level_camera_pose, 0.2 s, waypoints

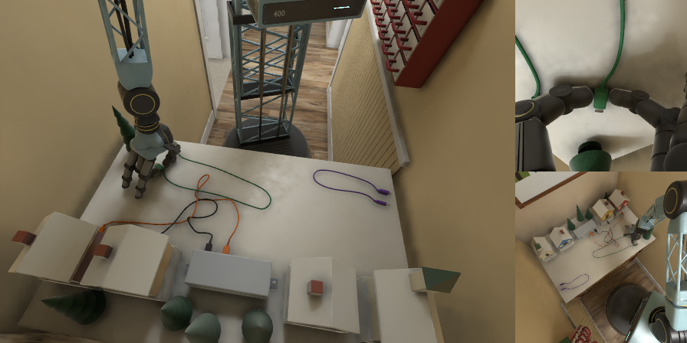R -302 669 440, -8 99 -12, -57 -15 -81, 18, tips 0 -22 158, 30 111 167, 0 19 160, -30 111 168. Base. Camera 676, 2 84 54, 100 -2 0
R424667360492599488443485419018t500500500i500500500m500500500r500500500 B500500500

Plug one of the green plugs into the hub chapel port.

R425667360492599488443485419018i500507494m500499500r500507494
